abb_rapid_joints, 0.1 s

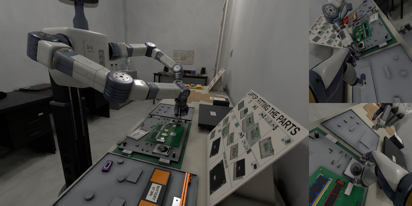R joints 66 -2 -82 54 89 -57 -44, 553 154 18, -1 -5 -100, -3 100 -5, 59, tips 15 9 124, 24 83 126, 7 83 125, -10 43 56, -22 42 51. L joints 107 67 -132 96 -46 45 107, 495 323 91, 0 0 -100, -27 96 0, 34, tips 15 -13 109, 15 -80 110, 6 -44 75, -10 -40 66, -21 -39 60. Torso joints 712. Base. Camera 693 -665 380, -32 90 -30, 94 34 3
T_ROB_R: MoveAbsJ [66.4,-2.3,-82.3,54.0,89.3,-56.8,-44.0], vmax, fine, tool0;
T_ROB_R: g_MoveTo 59.1;
T_ROB_R: Set_thumb [15.5,9.0,124.5];
T_ROB_R: Set_index [24.3,83.1,125.7];
T_ROB_R: Set_middle [6.9,83.0,125.2];
T_ROB_R: Set_ring [-9.8,43.2,55.6];
T_ROB_R: Set_little [-21.6,41.7,50.7];
T_ROB_L: MoveAbsJ [106.7,67.2,-131.6,96.0,-45.7,44.5,106.8], vmax, fine, tool0;
T_ROB_L: g_MoveTo 33.8;
T_ROB_L: Set_thumb [15.2,-13.2,109.4];
T_ROB_L: Set_index [15.2,-80.2,110.3];
T_ROB_L: Set_middle [5.8,-43.7,74.7];
T_ROB_L: Set_ring [-10.2,-40.0,65.7];
T_ROB_L: Set_little [-21.3,-39.3,59.5];
Set_torso [711.5];
Set_base [0.0,0.0,0.0];

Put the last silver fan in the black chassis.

T_ROB_R: MoveAbsJ [67.0,-1.8,-83.5,54.5,90.2,-56.0,-43.2], vmax, fine, tool0;
T_ROB_R: g_MoveTo 44.3;
T_ROB_R: Set_thumb [16.2,23.0,123.4];
T_ROB_R: Set_index [23.2,76.8,125.4];
T_ROB_R: Set_middle [6.4,76.6,124.3];
T_ROB_R: Set_ring [-10.0,43.5,55.4];
T_ROB_R: Set_little [-21.2,41.7,50.7];
T_ROB_L: MoveAbsJ [106.6,67.1,-131.6,95.9,-45.7,44.5,106.8], vmax, fine, tool0;
T_ROB_L: g_MoveTo 33.4;
T_ROB_L: Set_thumb [15.0,-13.3,109.0];
T_ROB_L: Set_index [15.2,-79.9,109.7];
T_ROB_L: Set_middle [5.7,-43.8,74.7];
T_ROB_L: Set_ring [-10.3,-39.9,65.7];
T_ROB_L: Set_little [-21.4,-39.1,60.1];
Set_base [0.0,0.1,0.0];
